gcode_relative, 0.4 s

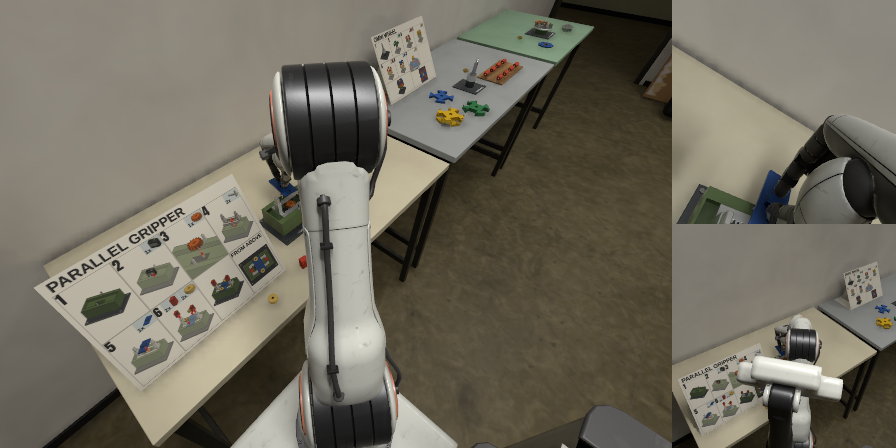R 602 -340 143, 3 -1 -100, 99 -17 3, 1, tips 21 51 176, 23 82 178, 10 64 89, -15 60 80, -31 60 72. Base. Camera -6 96 756, 45 -50 -74, -74 -67 0

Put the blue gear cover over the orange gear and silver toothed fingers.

G91 G1 X-29.1 Y4.0 Z-16.2 A0.0 B0.0 C8.0 S0.1
